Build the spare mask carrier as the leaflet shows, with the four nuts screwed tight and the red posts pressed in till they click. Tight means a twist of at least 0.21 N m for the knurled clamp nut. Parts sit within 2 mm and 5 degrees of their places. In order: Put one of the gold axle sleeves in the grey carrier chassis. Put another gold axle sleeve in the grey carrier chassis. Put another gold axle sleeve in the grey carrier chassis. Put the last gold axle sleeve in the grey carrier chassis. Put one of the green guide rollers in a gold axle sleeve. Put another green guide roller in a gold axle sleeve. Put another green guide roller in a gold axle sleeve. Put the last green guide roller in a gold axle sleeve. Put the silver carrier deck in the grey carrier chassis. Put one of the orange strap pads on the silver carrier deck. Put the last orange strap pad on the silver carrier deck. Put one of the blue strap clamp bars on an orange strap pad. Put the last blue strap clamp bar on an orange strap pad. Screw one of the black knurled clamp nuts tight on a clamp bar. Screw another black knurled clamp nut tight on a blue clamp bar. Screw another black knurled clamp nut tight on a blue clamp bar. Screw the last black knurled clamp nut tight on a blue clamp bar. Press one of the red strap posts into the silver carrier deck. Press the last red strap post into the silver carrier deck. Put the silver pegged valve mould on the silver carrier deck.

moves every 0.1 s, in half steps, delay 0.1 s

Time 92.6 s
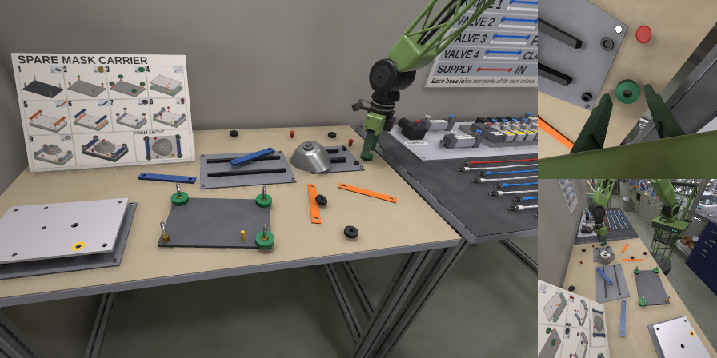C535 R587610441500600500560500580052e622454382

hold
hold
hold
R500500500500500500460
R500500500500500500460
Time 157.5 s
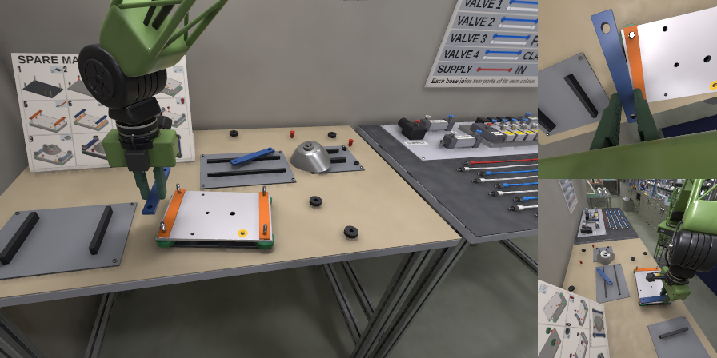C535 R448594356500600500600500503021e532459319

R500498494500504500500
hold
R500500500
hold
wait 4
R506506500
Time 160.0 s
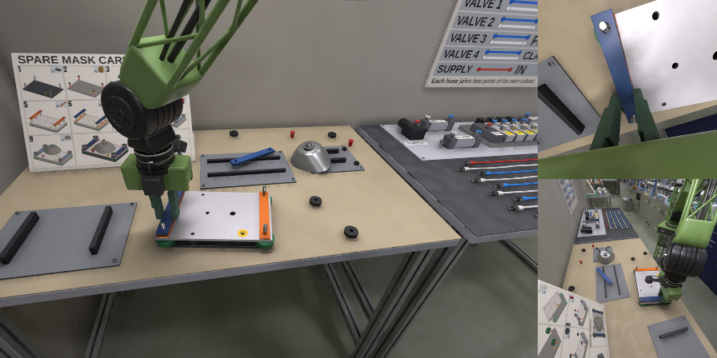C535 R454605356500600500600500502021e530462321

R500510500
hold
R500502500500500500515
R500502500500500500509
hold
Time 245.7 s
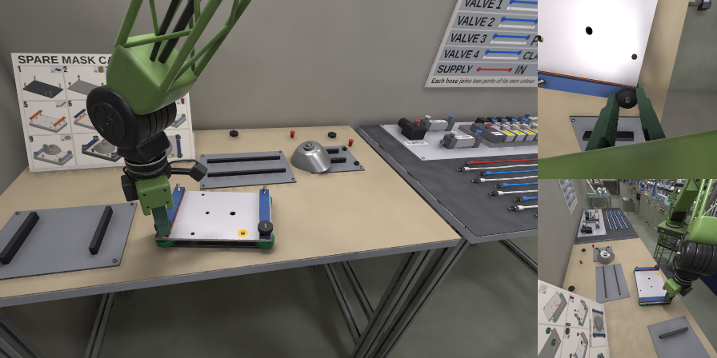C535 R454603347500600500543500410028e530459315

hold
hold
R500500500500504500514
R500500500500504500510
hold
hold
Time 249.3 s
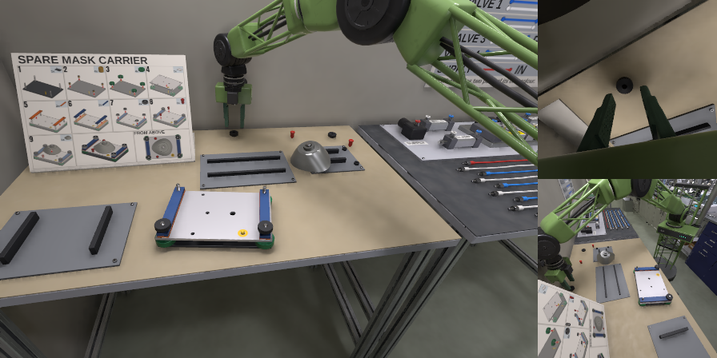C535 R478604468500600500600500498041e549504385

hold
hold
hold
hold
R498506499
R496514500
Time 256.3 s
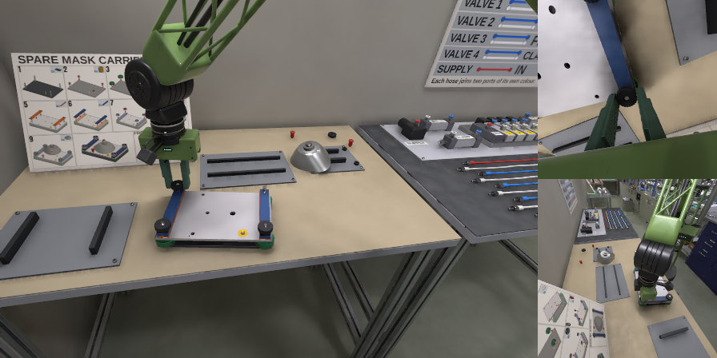C535 R453602378500600500400500501029e532467333

R502502501500582500500
R502502501500582500500
R502502501500582500500
R503502499500584500500
R501502498500584500500
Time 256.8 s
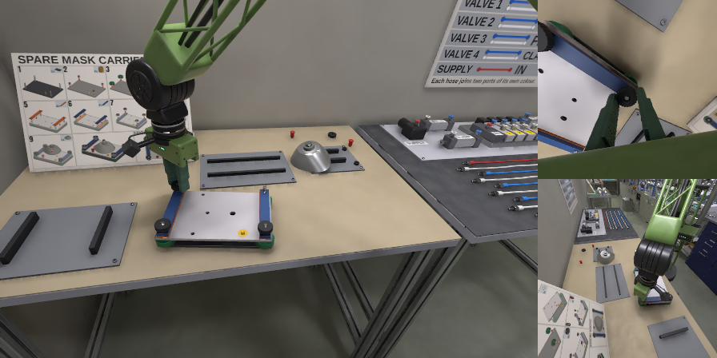C535 R454602378500600500425500566029e532467333

R501502498500582500500
R501502498500582500500
R501502498500582500500
R501502498500580500500
R501502498500580500500
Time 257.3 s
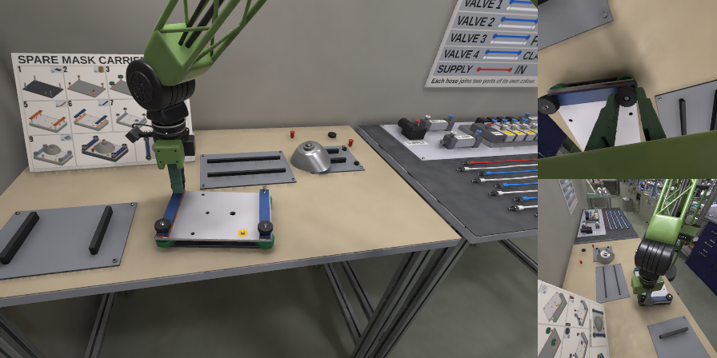C535 R454602378500600500494500600029e532467333

R499502497500580500500
R499502497500580500500
R498502499500578500500
R498502499500578500500
R498502499500580500500
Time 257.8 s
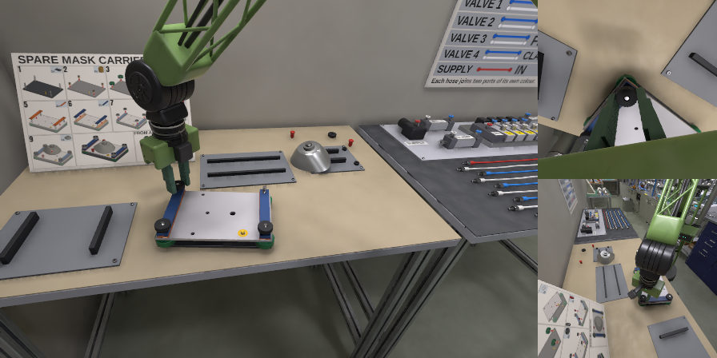C535 R454602377500600500564500577029e532467333

R498502499500580500500
R498502499500580500500
R498502499500582500500
R497502501500582500500
R497502501500582500500
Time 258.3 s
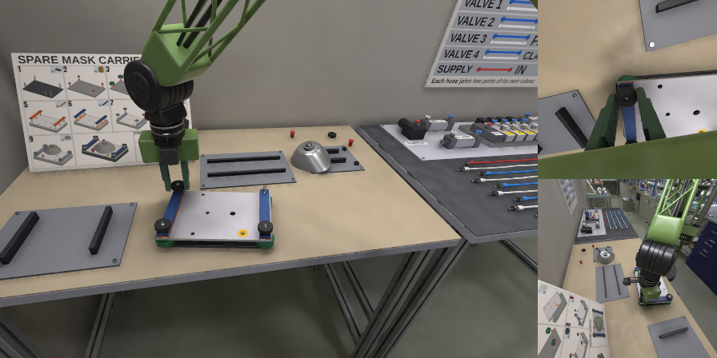C535 R454603377500600500599500512029e532467332

R497502501500582500500
R497502501500582500500
R497502501500582500500
R497502501500582500500
R497502503500584500500
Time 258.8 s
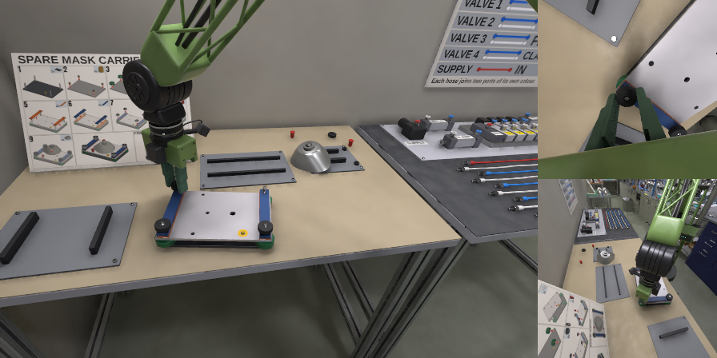C535 R453603377500600500579500438029e532467333

R497502503500576500500
R499502502500554500500
R499502502500532500500
R499502502500514500500
hold
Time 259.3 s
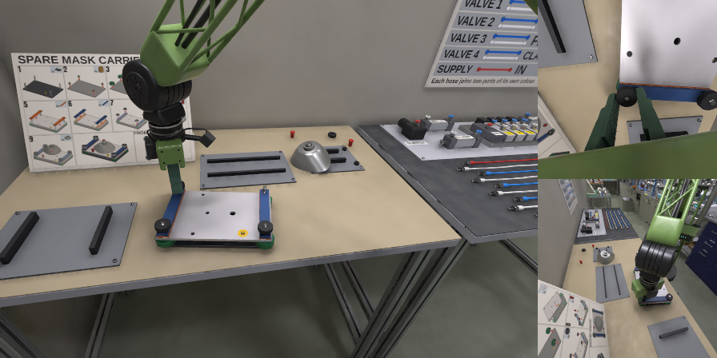C535 R453603377500600500531500405029e531467333

hold
R500500500500500500500
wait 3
R500500500500500500515
R500500500500500500508
hold
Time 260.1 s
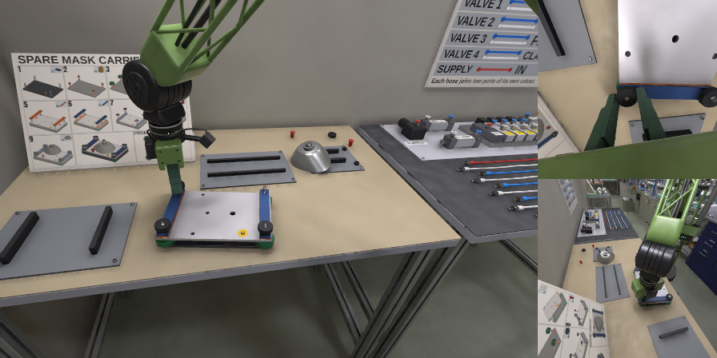C535 R453603377500600500530500405033e532467333

hold
R500500500500494500500
R500500500500466500500
R500500500500438500500
R501500498500424500500
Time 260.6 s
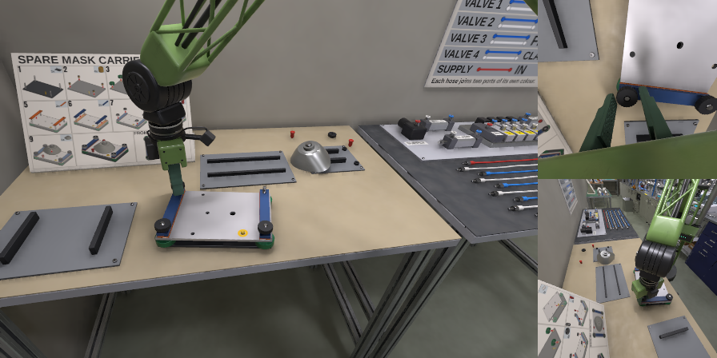C535 R453603377500600500546500411037e532467333

R501500498500422500500
R501500498500422500500
R503500499500420500500
R503500499500420500500
R502500501500420500500
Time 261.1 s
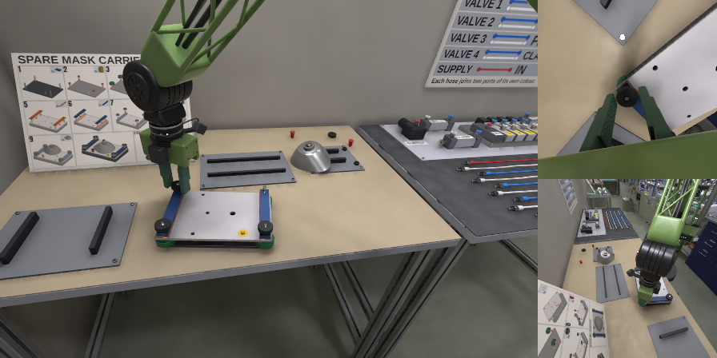C535 R453603377500600500594500466037e532467333

R502502501500420500500
R503500499500422500500
R503500499500422500500
R502500501500420500500
R502502501499420497500
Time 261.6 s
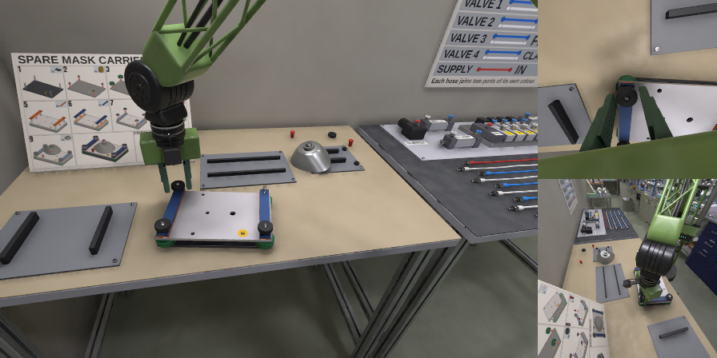C535 R454603377500600500592500540037e532467332

R502500501501420498500
R502500501500420500500
R501498503500420500500
R501500503500422500500
R501502503500422500500
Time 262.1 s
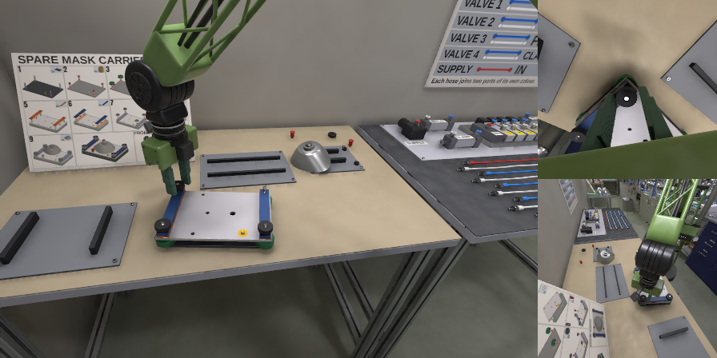C535 R454603377500600500539500592037e532467333

R501500503500420500500
R499500502498420499500
R499500502500420500500
R499500502500420500500
R499500502500420500500
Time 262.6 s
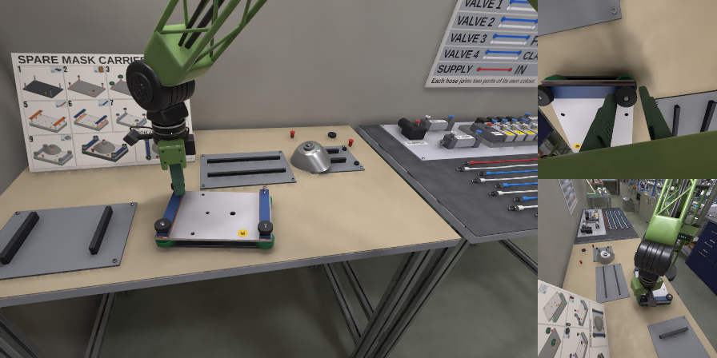C535 R454603378500600500465500594037e532467333

R499500502500422500500
R499500502500422500500
R497500501500420500500
R497500501500420500500
R497500501500420500500
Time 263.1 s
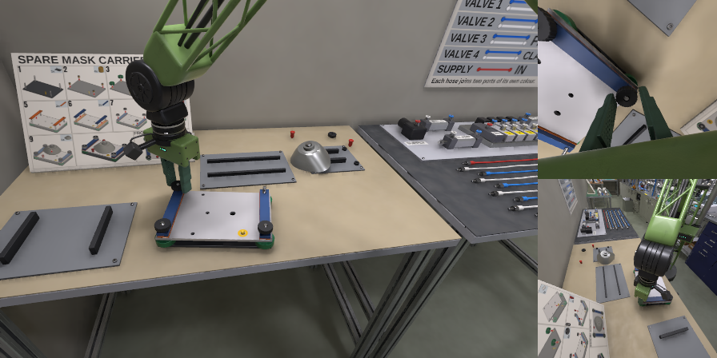C535 R454603378500600500411500545037e532467333

R497498501500420500500
R497500501500420500500
R498500499500422500500
R498500499500422500500
R498500499500432500500
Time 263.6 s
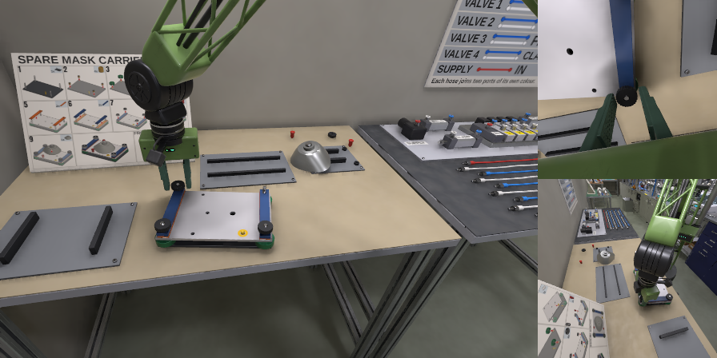C535 R453603378500600500404500471037e532468333

R500500500500454500500
R500500500500476500463
R500500500500490500500
hold
hold
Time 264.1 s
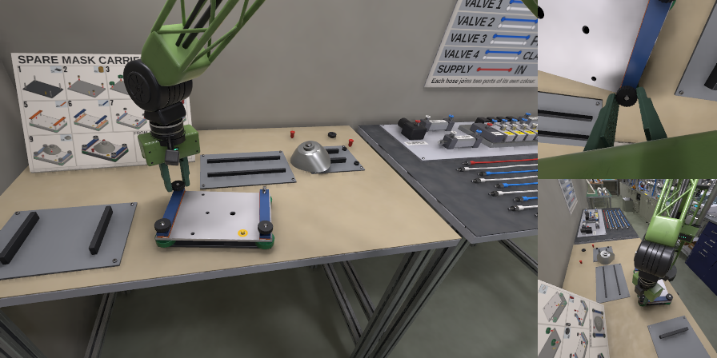C535 R453603378500600500418500443030e532468333

hold
hold
R502500501500518500500
R502500501500550500500
R502500501500572500500
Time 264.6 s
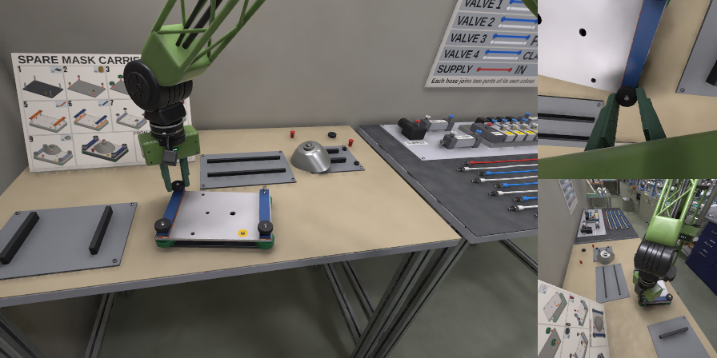C535 R453603378500600500412500452029e532468333

R502500501500580500500
R502500501500580500500
R502500501500580500500
R502500501500580500500
R503500499500580500500
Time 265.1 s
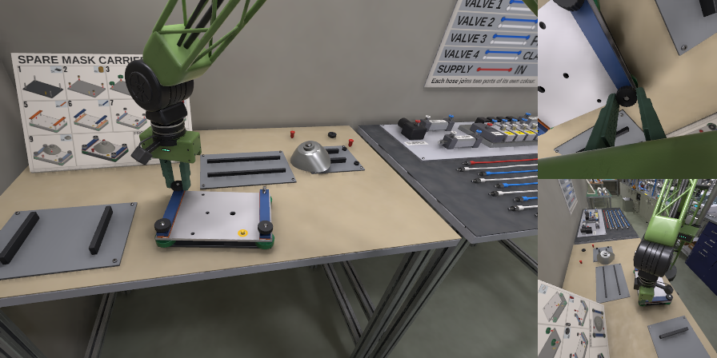C535 R454603378500600500405500532029e532467334

R503500499500580500500
R501500498500580500500
R501500498500580500500
R501500498500580500500
R501500498500580500500
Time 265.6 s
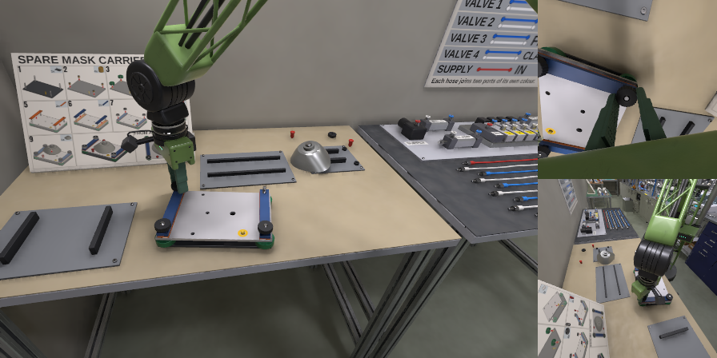C535 R454603378500600500447500585029e532467333

R500500500500580500500
R498500499500578500500
R498500499500578500500
R498500499500580500500
R498500499501580498500
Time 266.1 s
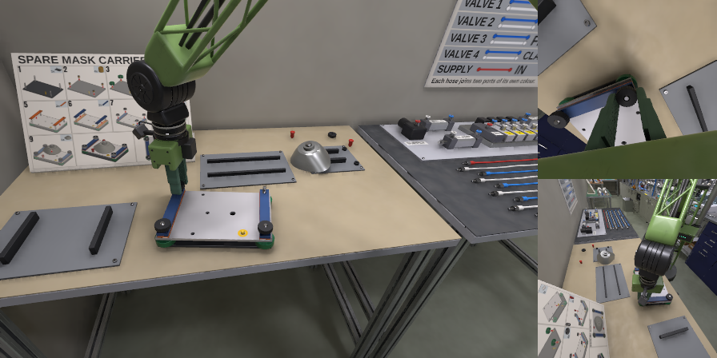C535 R454603377500600499519500598029e532467333

R498500499501580498500
R498500499502580501500
R497500501502580501500
R497500501502580501500
R497500501501580498500
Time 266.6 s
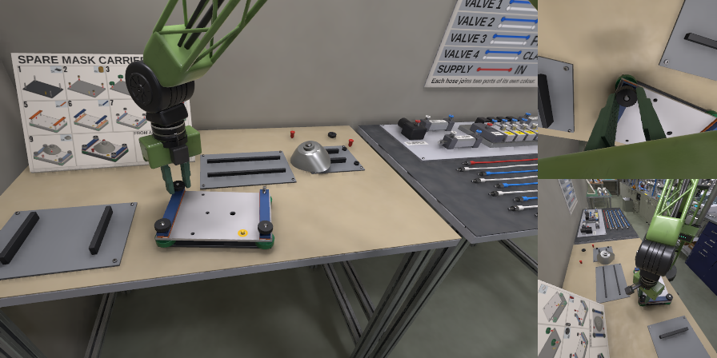C535 R454603377500600500582500558029e532467333

R497500501501580498500
R497500501503580499500
R497500503503578499500
R497500503500578500500
R497500503500580500500
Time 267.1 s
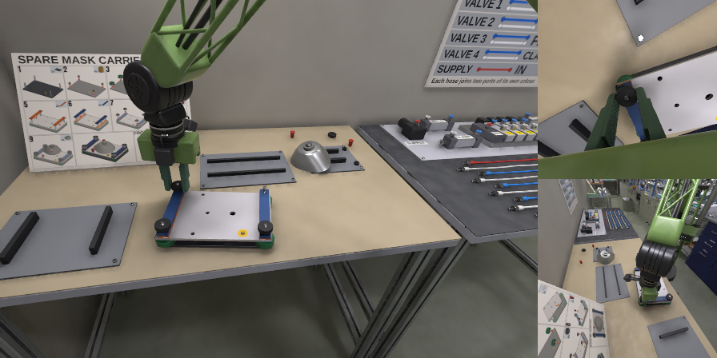C535 R453603377500600500599500487029e532467333

R498500504500580500500
R498500504500580500500
R498500504501580498500
R498500504501580498500
R498500504500574500500
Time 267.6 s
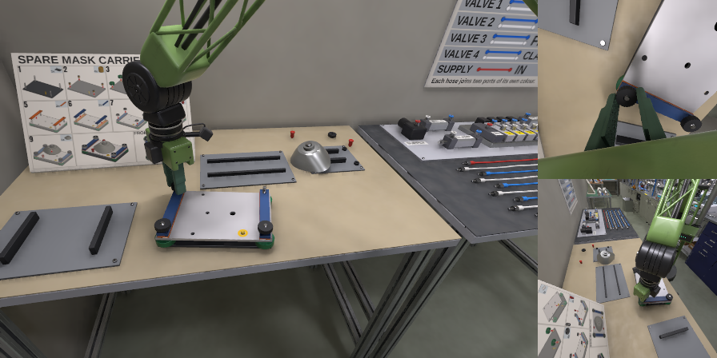C535 R453603377500600500563500422029e531468333

R500500504500554500500
R501500503500534500500
R501500503500516500500
hold
hold
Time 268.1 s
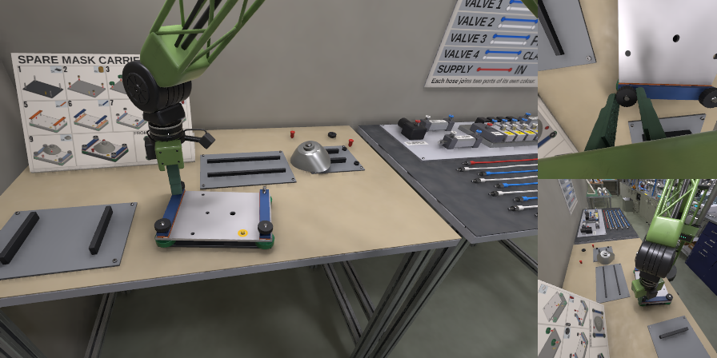C535 R453603377500600500530500405029e531468333

R500500500500500500500
hold
hold
hold
R500500500500500500500
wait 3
R500500500500500500515
R500500500500500500508
hold
hold
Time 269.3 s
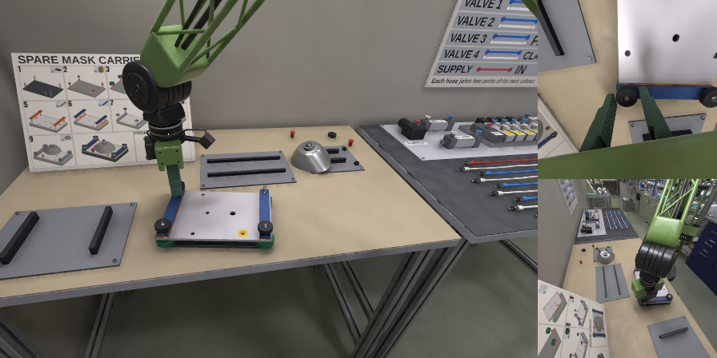C535 R453603377500600500530500404037e531468333

R500500500500498500500
R500500500500476500500
R500500500500446500500
R501500498500430500500
R503500499500424500500
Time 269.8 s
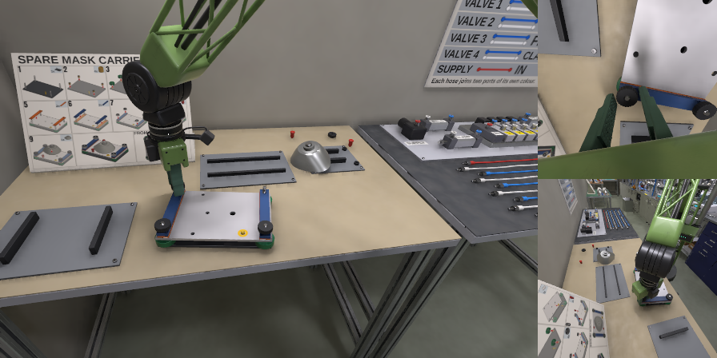C535 R453603377500600500554500416037e531468333

R503500499500422500500
R503500499500420500500
R501500498500420500500
R501498498500420500500
R503500499500422500500
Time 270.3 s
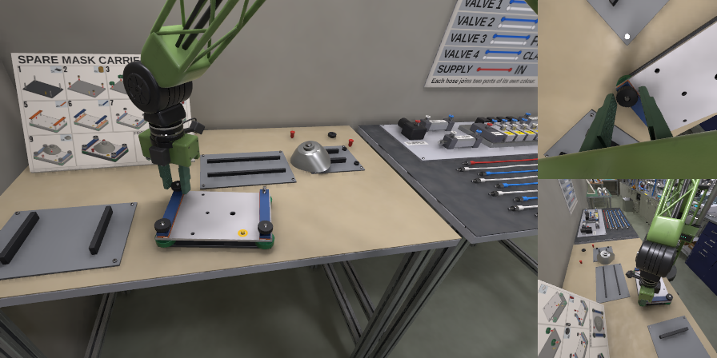C535 R453603377500600500597500475037e532467333

R502500501500422500500
R502500501500420500500
R502500501500420500500
R504500502500420500500
R504500502500420500500
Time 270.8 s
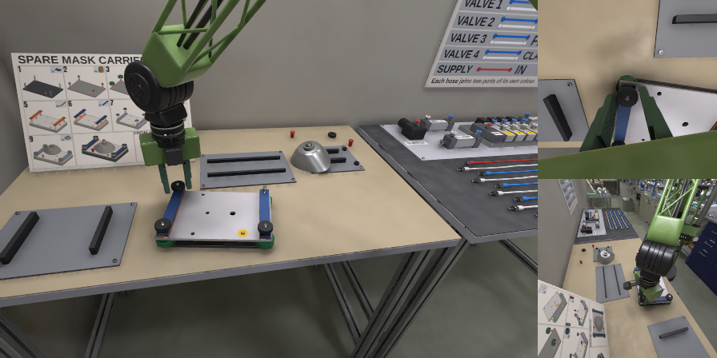C535 R454603377500600500588500548037e532467333

R502500501500420500500
R502500501501422498500
R501502503501422498500
R501500503500420500500
R501500503498420499500
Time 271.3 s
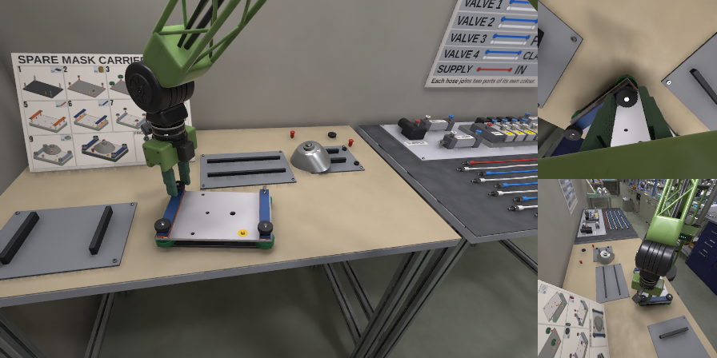C535 R454603377500600500531500595037e532467333

R499500502500420500500
R499500502500420500500
R499498502500420500500
R499500502500422500500
R499502502500422500500
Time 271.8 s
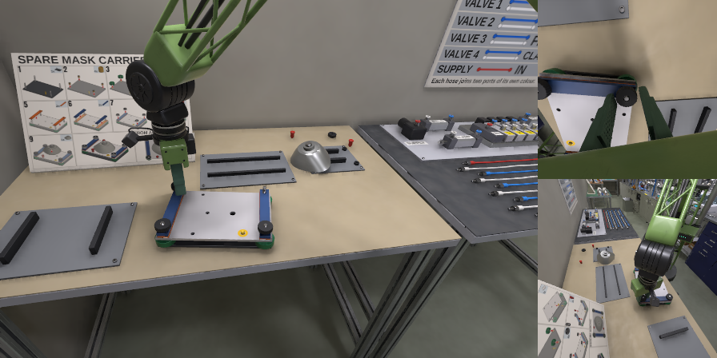C535 R454603378500600500457500590037e532467333

R499500502500420500500
R499500502500420500500
R497500501500420500500
R497500501500420500500
R497500501500420500500
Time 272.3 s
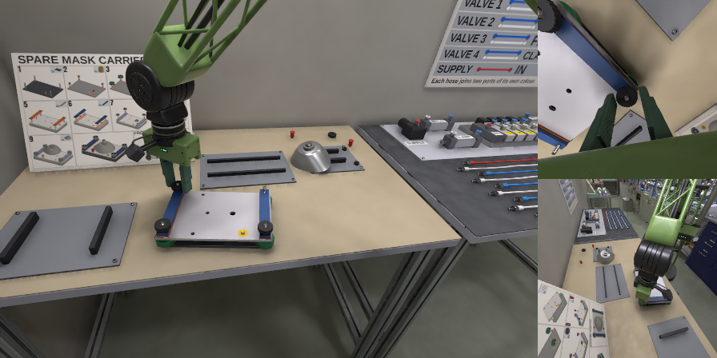C535 R454603378500600500407500536037e532467333

R497498501500422500500
R497500501500422500500
R498500499500420500500
R498500499500426500500
R498500499500446500500
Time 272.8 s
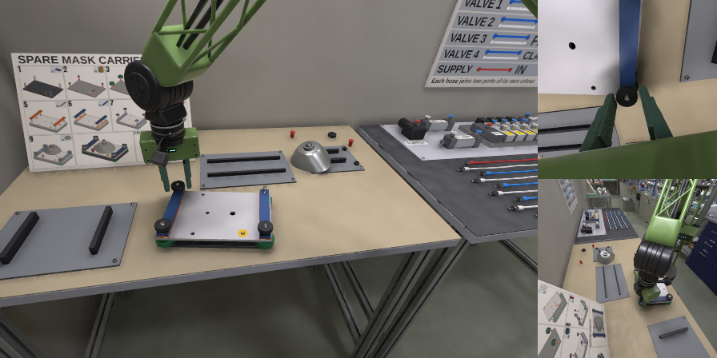C535 R453603378500600500410500457037e532468333

R498500499500466500463
R500500500500484500500
hold
R500500500
hold
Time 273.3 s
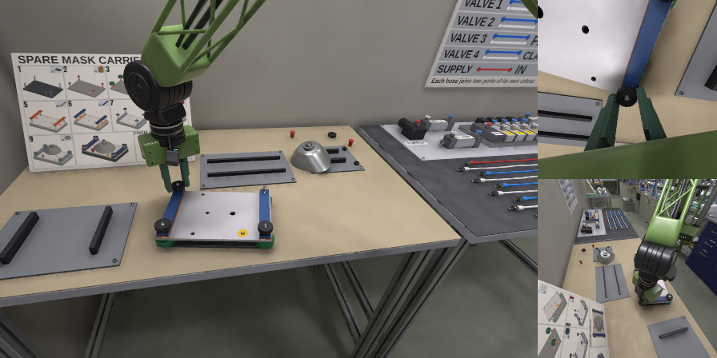C535 R453603378500600500418500443029e531468333

hold
R500500500500508500500
R502500501500538500500
R502500501500566500500
R502500501500578500500
